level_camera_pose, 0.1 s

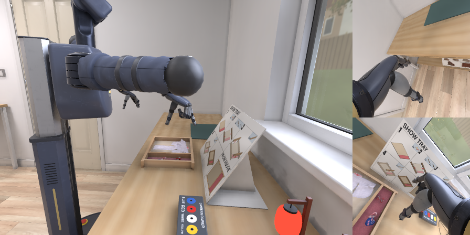R 26 198 720, 1 100 -5, 100 -1 -4, 71, tips 15 -12 123, 16 103 124, 6 43 74, -10 40 66, -21 39 59. L -334 244 1314, 0 100 0, -77 0 -64, 96, tips 15 12 123, 21 -106 124, 4 -106 126, -12 -107 122, -28 -104 103. Base. Camera 408, 0 24 97, 100 -2 0
R506549430501600495600499496071t500500500i500500500m500500500r500500500l500500500 L417561579500600500423500436096t500500500i500500500m500500500r500500500l500500500 B500500500

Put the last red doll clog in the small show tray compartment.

R506549430500600494600499496070i500502499m500500499 L417561578
